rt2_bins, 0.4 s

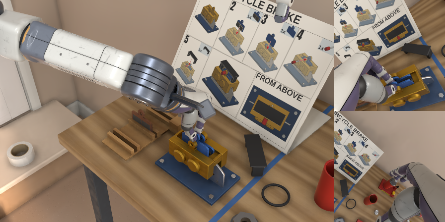R 622 -66 1319, 0 0 -100, 100 0 0, 96, tips 15 -12 123, 21 106 124, 4 106 125, -13 107 122, -28 104 102. L 600 93 985, 4 -3 -100, -100 -8 -4, 0, tips 15 -40 123, 17 -50 125, 6 -45 63, -10 -43 56, -22 -42 51. Camera 131 -275 1554, 55 52 -65, 68 -74 -2

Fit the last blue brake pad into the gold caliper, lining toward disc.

0 128 128 128 128 128 128 0 128 128 128 128 128 128 128 128 128 128 128 128 128 128 128 128 128 125 128 128 128 255 128 128 128 128 128 128 128 128 128 128 128 128 128 128 128
